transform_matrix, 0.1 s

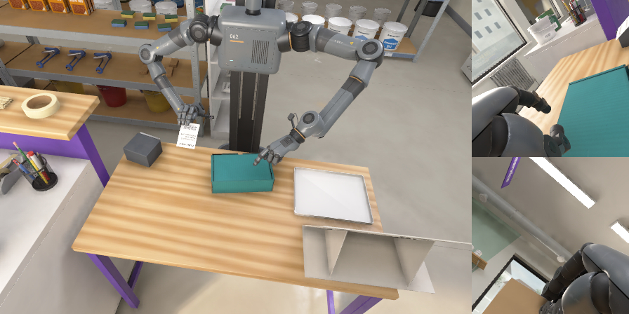R 421 -225 961, 99 -2 -10, 10 -2 99, 0, tips 16 42 123, 24 53 125, 6 53 125, -13 48 121. L 555 138 929, 9 -25 -96, -66 71 -24, 3, tips 35 -56 109, 29 -110 121, 6 -41 64, -13 -37 59. Base. Camera 1311 75 1752, -68 -6 -73, -13 99 3
right matrix: 0.025 0.100 0.995 0.421 0.999 -0.023 -0.022 -0.225 0.020 0.995 -0.101 0.961; gripper: 0.000; thumb: 0.016 0.042 0.123; index: 0.024 0.053 0.125; middle: 0.006 0.053 0.125; ring: -0.013 0.048 0.121
left matrix: -0.748 -0.658 0.087 0.555 -0.656 0.712 -0.250 0.138 0.103 -0.244 -0.964 0.929; gripper: 0.003; thumb: 0.035 -0.056 0.109; index: 0.029 -0.110 0.121; middle: 0.006 -0.041 0.064; ring: -0.013 -0.037 0.059
base: 0.000 0.000 0.000

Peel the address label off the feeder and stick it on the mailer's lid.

right matrix: -0.018 0.118 0.993 0.441 1.000 -0.013 0.020 -0.194 0.015 0.993 -0.118 0.961; thumb: 0.022 0.071 0.108; index: 0.023 0.034 0.116; middle: 0.006 0.042 0.119
left matrix: -0.748 -0.658 0.086 0.555 -0.656 0.712 -0.251 0.138 0.104 -0.244 -0.964 0.929; index: 0.029 -0.109 0.121; middle: 0.006 -0.041 0.065
